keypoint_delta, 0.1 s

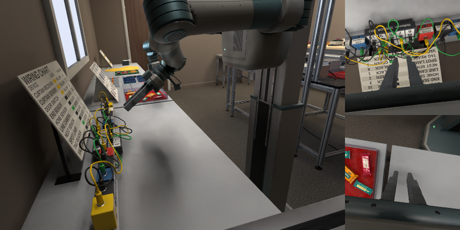R -98 320 1359, 17 99 4, 27 0 -96, 24. L -192 256 782, -76 62 -21, 26 0 -97, 22. Base. Camera 447, -2 36 93, 100 6 0

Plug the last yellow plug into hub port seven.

R500500500 L505490501500499500499499500 B500500500
